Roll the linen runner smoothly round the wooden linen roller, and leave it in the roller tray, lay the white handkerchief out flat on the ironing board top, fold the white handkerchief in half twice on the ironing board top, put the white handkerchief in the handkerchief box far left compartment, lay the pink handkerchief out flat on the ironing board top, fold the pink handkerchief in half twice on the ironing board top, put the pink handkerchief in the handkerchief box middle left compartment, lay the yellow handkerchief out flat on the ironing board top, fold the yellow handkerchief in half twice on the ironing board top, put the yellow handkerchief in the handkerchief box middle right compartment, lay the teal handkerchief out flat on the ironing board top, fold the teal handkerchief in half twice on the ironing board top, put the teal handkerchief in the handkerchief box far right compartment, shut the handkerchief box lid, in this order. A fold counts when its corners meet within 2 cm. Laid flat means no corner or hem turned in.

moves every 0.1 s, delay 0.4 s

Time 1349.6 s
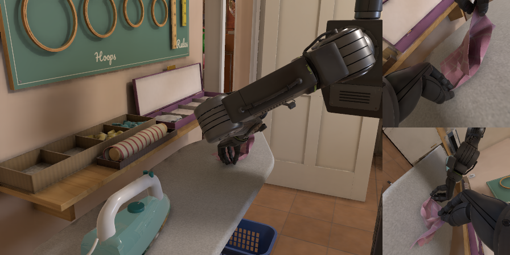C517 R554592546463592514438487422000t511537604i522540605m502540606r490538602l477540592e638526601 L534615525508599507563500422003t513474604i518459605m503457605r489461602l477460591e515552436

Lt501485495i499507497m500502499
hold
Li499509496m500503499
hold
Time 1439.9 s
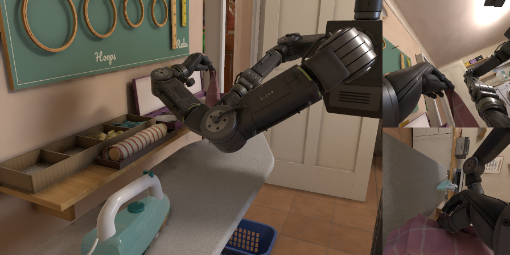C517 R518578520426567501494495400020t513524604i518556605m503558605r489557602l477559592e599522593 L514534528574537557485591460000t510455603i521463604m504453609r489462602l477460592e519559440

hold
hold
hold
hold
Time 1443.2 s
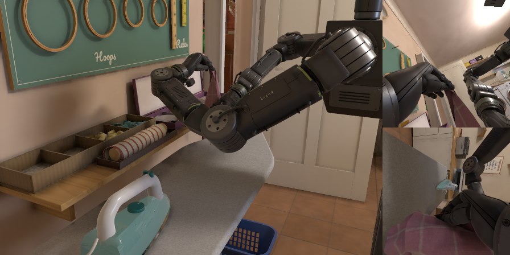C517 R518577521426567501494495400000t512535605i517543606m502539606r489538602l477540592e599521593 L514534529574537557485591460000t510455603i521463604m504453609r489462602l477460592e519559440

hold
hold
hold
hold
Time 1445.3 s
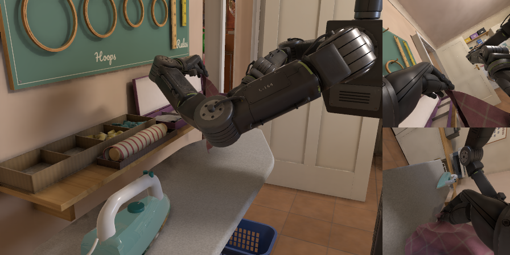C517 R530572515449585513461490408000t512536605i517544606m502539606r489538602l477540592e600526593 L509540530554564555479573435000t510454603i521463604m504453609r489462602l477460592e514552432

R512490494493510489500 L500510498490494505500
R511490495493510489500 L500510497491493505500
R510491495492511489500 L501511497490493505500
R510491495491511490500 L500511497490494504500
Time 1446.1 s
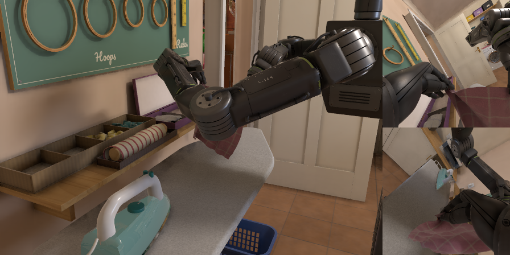C517 R538566511472596508439489421000t512537605i517544606m502539606r489538602l477540592e598524592 L507545529540579547482557420000t511454602i521463604m504453609r489462602l477460592e512545426

R509492497490510491500 L500512498489494503500
R508492497489510491500t503521490 L501513498489494503500
R508492498490510492500 L501513498489494502500
R507492498489511492500 L501513498489494502500
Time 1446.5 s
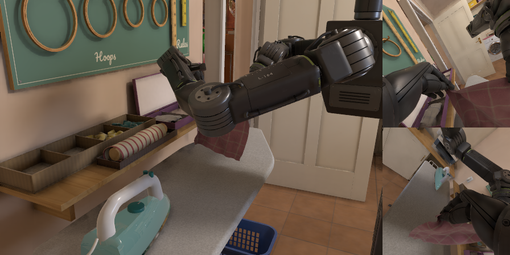C517 R541563509484599499428488431000t512537605i517545606m502539606r489538602l477540592e599524592 L507549528534586539486545412000t511454602i521463604m504453609r489462602l477460592e511542424

R507492498490511492500 L501513498489494502500
R507492497490510492500 L501513498489495502500
R506494498493508494500l502497499 L500510498492496502500
L500506499
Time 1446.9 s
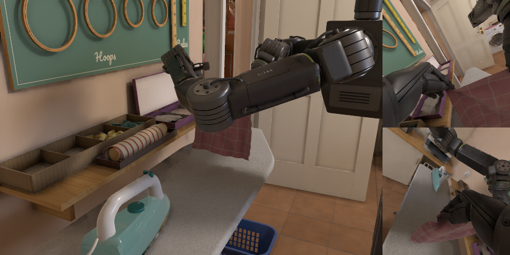C517 R543561508492599491421488440000t512538604i517545606m502539606r489538602l476541592e600525593 L507553527530590531490535407000t511454602i521462604m504453609r489462602l477460592e510540424

R503499499498502498500
hold
hold
hold
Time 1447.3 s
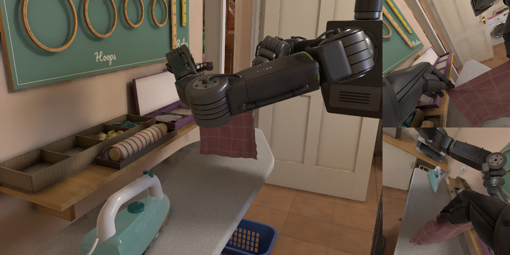C517 R545558507498598481414489450000t512538604i517545606m502539606r489538603l475543593e601525594 L507557527527594522495525403000t511453602i521462604m504453609r489462602l477460592e509538424

hold
hold
hold
hold
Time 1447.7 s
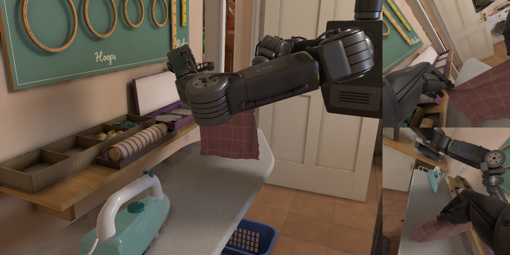C517 R545558507500598479413490451000t512538604i517545606m502539606r489538603l474543593e601525594 L507557527526594521496523403000t511453602i522461604m504453609r489462602l477460592e509537424

hold
R502505499 L499505498
R500509499501501501500 L498509497
R499513499 L498513497
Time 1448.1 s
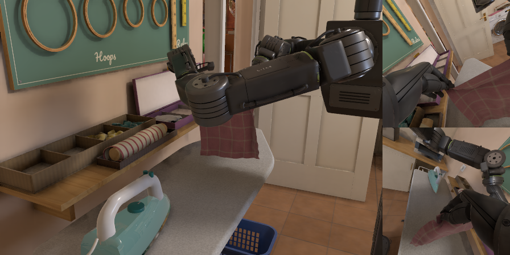C517 R545558507500598479414490451000t512538604i517545606m502539606r489538603l474543593e601525594 L507557527526594521496523403000t511453602i522461604m504453609r489462602l477460592e509537424

R499514499 L499513497501500501500
R500511499 L500510498
R501507500
L500503499
hold
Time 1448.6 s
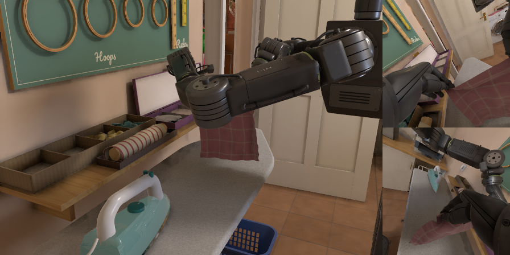C517 R544560507500598479413489451000t512538604i517545606m502539606r489538603l475542593e601526593 L507560526526594521496523403000t511453602i521461604m504453609r489462602l477460592e509538424

hold
hold
hold
R501502499500501500500 L501502499
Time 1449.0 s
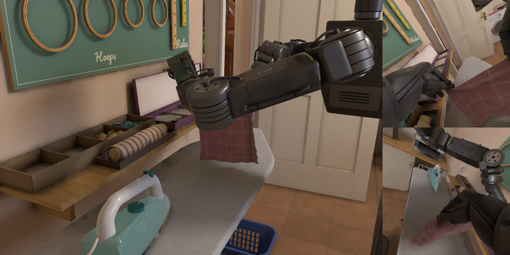C517 R544562507500598480413489451000t512538604i517545606m502539606r489538603l475542593e601528593 L507562526526594522496524403000t511453602i521462604m504453609r489462602l477460592e510539423

R500503500 L503504498
R499504500 L504505498500499500500
R499504501 L504504498
R499504500l501498499 L503503499
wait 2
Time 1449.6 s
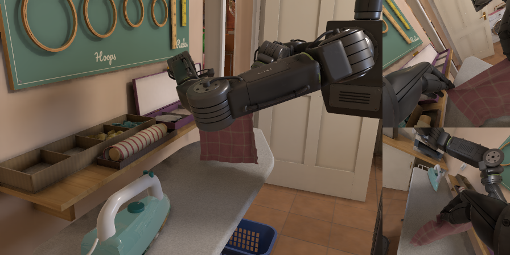C517 R544563507500598479413490452000t512538604i517545606m502539606r489538603l475541593e601528593 L507562526526594522496523403000t511453602i521462604m504453609r489462602l477460592e510539423

R501501500
hold
hold
hold
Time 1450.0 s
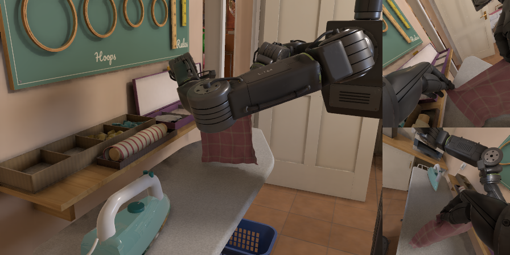C517 R543563507500598479413490452000t512538604i517545606m502539606r489538603l477540592e601529593 L507563525526594522497523403000t511453602i521462604m504453609r489462602l477460592e510540422

hold
hold
R501500500500496501500 L501500500500504501500
R501500500501491501500 L501500500500508502500
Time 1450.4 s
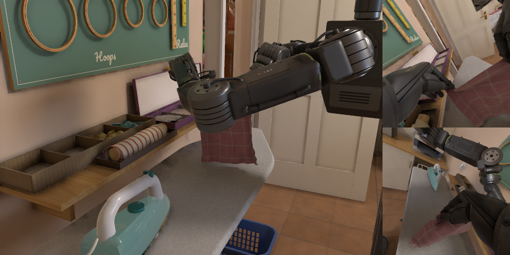C517 R543564507500598479413490452000t512538604i517545606m502539606r489538603l477539592e601529593 L507563525526594522497523403000t511453602i521462604m504453609r489462602l477460592e510540422

R501501500501487501500 L500500501500512502500
R501501499501485501500 L500501501500513503500
R501501499501484501500e499492501 L500501501501513503500
R501500499501484501500 L500501500501513503500
R501500499501484501500 L500501500501513502500
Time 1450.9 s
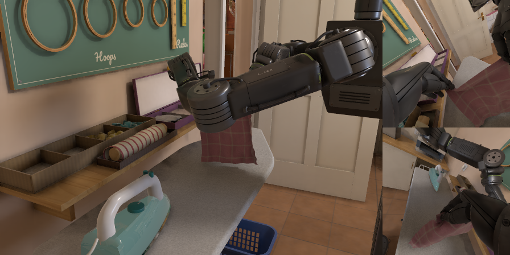C517 R543563507500598480415489448000t512538604i517545606m502539606r489538603l477539592e602529593 L508563525526594521492523403000t511453602i521462604m504453609r489462602l477460592e510540423

R501500499501484501500 L500501500501514502500
R501500499501484501500 L500501501501513503500
R501500499501485501500 L501501500500513503500
R501500499500489501500 L501500500500509502500e498496509
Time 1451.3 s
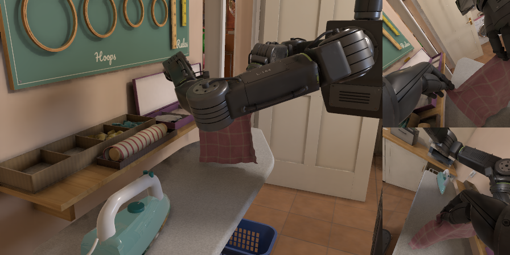C517 R544564507502598481425489434000t512538604i517545606m502539606r489538603l477539592e601527593 L507563525526595518478524405000t511453602i521462604m504453609r489462602l477460592e510540426

Le498496505
hold
hold
hold
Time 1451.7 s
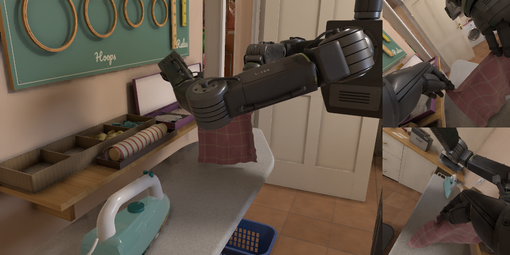C517 R544564507505598483437489423000t512538604i517545606m502539606r489538603l477539592e600526593 L507563526525596515465524409000t511453602i521462604m504453609r489462602l477460592e510541430

hold
hold
hold
hold
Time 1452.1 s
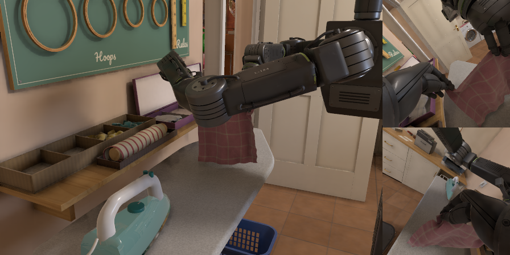C517 R544563507505598483440489421000t512538604i517545606m502539606r489538603l477539592e600526593 L507563526525596514462523411000t511453602i521463604m504453609r489462602l477460592e509540431

hold
hold
hold
hold
hold
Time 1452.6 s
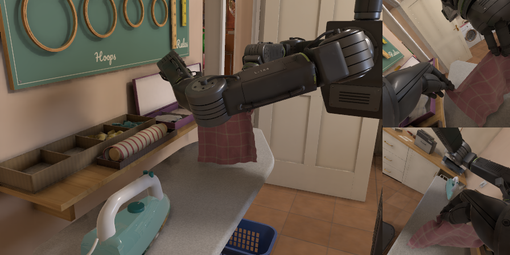C517 R544563507505598483440489421000t512538604i517545606m502539606r489538603l477539592e600526593 L507563526525596514462523410000t511453602i521463604m504453609r489462602l477460592e509540431

R500504495501499500500 L499504496
R499508491502499499500 L497508491
R497512486503499498500 L494511487501501500500
R496514484503499498500 L492514485
R495516482503499498500 L492515483
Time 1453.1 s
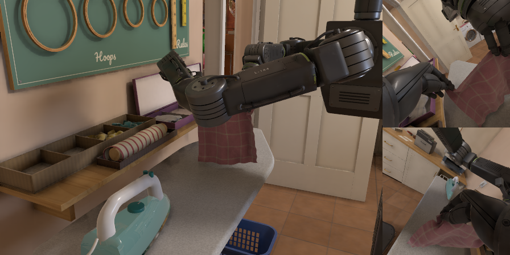C517 R544563507505598483440489421000t512538604i517545606m502539606r489538603l477539592e600526593 L507563526525596514462523410000t511453602i521463604m504453609r489462602l477460592e509540431

R494516482 L491517482501500499500
R492517481502500499500 L490517480502499499500
R491517479502500499500e479505484 L490518479
R490517478502500499500e478504482 L490517478502500499500
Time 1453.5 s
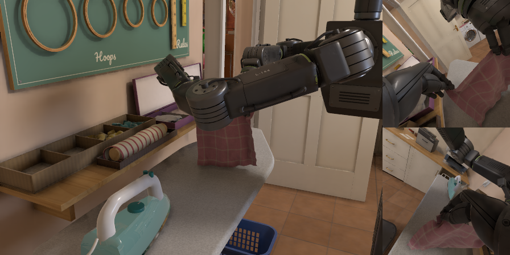C517 R542567503507599486441493419000t512538604i517545606m502539606r489538603l477539592e594527590 L505567521526596515461524411000t511453602i521462604m504453609r489462602l477460592e510541428

R490516477 L491517477502500499500
R490516477502500499500 L491516477
R490515477 L491516477
R490515476 L491516478501500500500
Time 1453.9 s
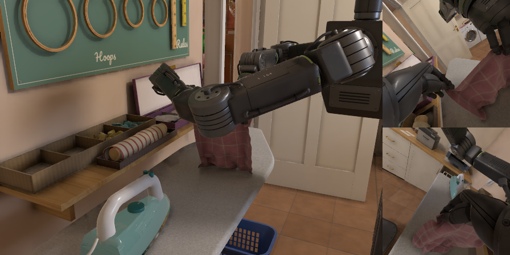C517 R540572498509599488441495419000t512538604i517545606m502539606r489538603l477539592e590529586 L502571516526595516462526411000t511454602i521462604m504453609r489462602l477460592e511543424

R490516476501500500500 L490516477502500499500
R490517476501499500500 L490516476
R490517475502499500500 L490516475
R490515475 L490515475501500500500
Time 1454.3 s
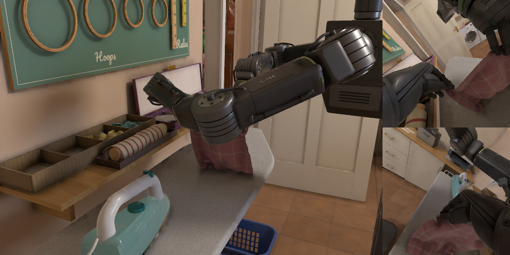C517 R536576491510599489441497419000t512538604i517545606m502540606r489538603l477539592e583531580 L499576509527595518463528412000t511454602i521462604m504453609r489462602l477460592e513545419

R490514475502500500500 L489514476501499500500
R489514475 L489513476e503499489
R489514475 L489512476e502498490
R489514475500500500500 L489512477
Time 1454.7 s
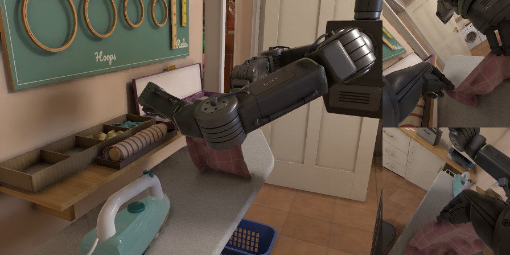C517 R533581483511599491442499418000t512538604i517545606m502540606r489538603l477539592e578534573 L495581502528594520463530412000t511454602i521462604m504453609r489462602l477460592e515547415

R488513476 L490512477
R488512476 L490511477e501497493
R489511476 L490510477e500493492
R489511476 L489510476500501500500e499493493
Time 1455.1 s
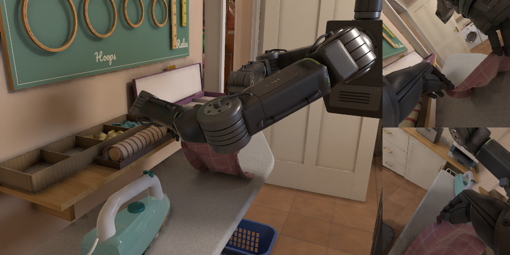C517 R529585476512599492442500419000t512538604i517545606m502540606r489538603l477539592e573536565 L492585495528594521464530412000t511454602i521462604m504453609r489462602l477460592e516547411

R490510478 L488510477
R493508484 L491507483
L495504491
hold
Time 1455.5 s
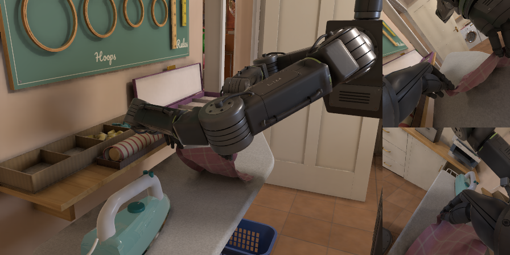C517 R525589469512599492442500418000t512538604i517545606m502540606r489538603l477539592e569538558 L488588488528594521464530412000t511454602i521463604m504453609r489462602l477460592e517546408

hold
hold
hold
hold
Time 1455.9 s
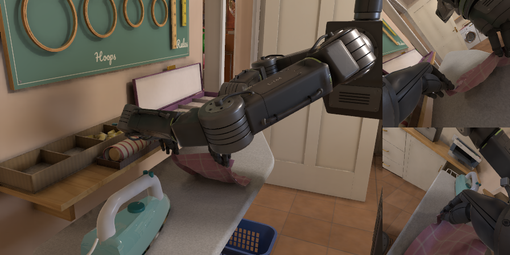C517 R523591464512599492442500418000t512538604i517545606m502540606r489538603l477539592e567540552 L485590483529594521463531412000t511454602i521463604m504453609r489462602l477460592e516545407

hold
R501500501
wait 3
R503506502498501502500 L502507501498499501500
R504512503495501504500 L503513502495498503500
R505516505493502505500 L504517504493498504500
R506516507492502505500 L505516505492498504500
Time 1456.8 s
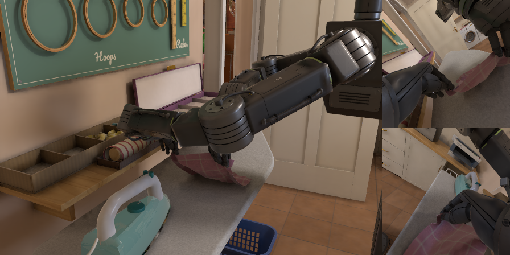C517 R523591464511599492442500418000t512538604i517545606m502540606r489538603l477539592e567540551 L485590483528594521463531412000t511454602i521463604m504453609r489462602l477460592e516545407

R507514510492502505500 L505514507491499504500
R508512512492501505500 L506512508491500504500
R509511514493501505500 L508510512492501504500
R510510516493501505500 L510509516492501504500
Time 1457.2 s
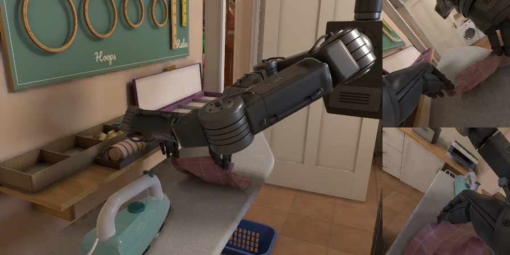C517 R523594464508599487441494419000t512538604i517545606m502540606r489538603l477539592e568543553 L486594483526595517464525410000t511454602i521462604m504453609r489462602l477460592e517546407

R511509518493501505500 L511508518492501504500
R512509519493501505500 L511508520492501504500
R512509519493501505500 L510508520492502504500
R512510518493501505500 L510510519492502503500
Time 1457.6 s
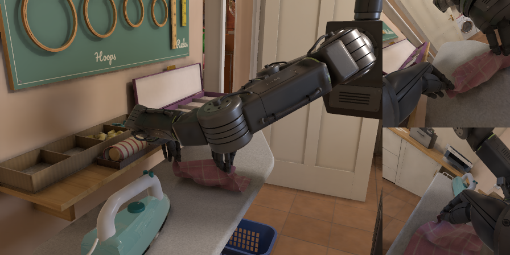C517 R525598468502598478440484421000t512538604i517545606m502539606r489538603l477539592e575549560 L487598486522597507463515408000t511453602i521462604m504453609r489462602l477460592e516546410

R511510518493501505500 L509510519492502503500
R511510517493501505500 L509511519492501504500
R511511519493502505500 L509511520492501504500
R511511519493502505500 L510511520493501504500e496498521
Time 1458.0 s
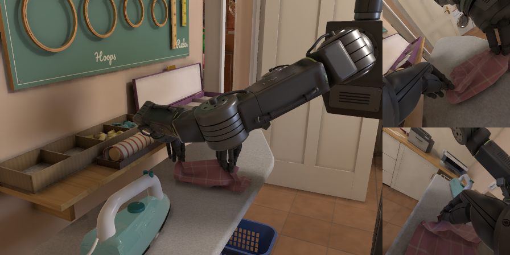C517 R528600473497596472441476423000t512538604i517545606m502539606r489538603l477539592e580552566 L490600491518598499462506408000t511453602i521462604m504453609r489462602l477460592e515546413

R509509515 L508507515495501503500e496498516
L505504509
R503503503498500501500
hold
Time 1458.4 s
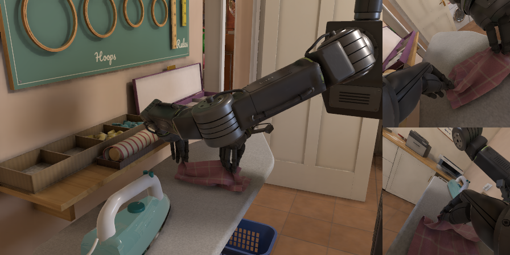C517 R530603478492593465441467426000t512538604i517545606m502539606r489538603l476540592e587555571 L492603497515598490460497408000t511453602i521462604m504453609r489462602l477460592e514547419

hold
hold
R504502503500500501500 L504501503499501500500
R507503506499501502500 L508502506
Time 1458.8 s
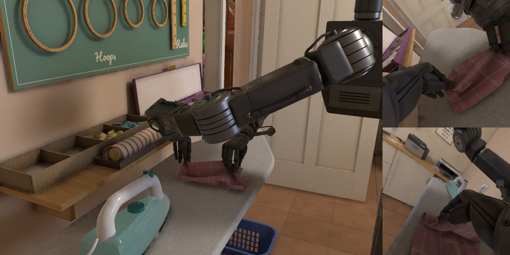C517 R532605481489592462441463428000t512538604i517545606m502539606r489538603l476540592e591556574 L494605500513598487460493409000t511453602i521462604m504453609r489462602l477460592e513547423

R509504508498501502500 L510503509498501501500
R510505509498501502500 L512504510498501501500
R510506509497500502500 L511505510498501502500
R509506509497500503500 L511506510498501501500
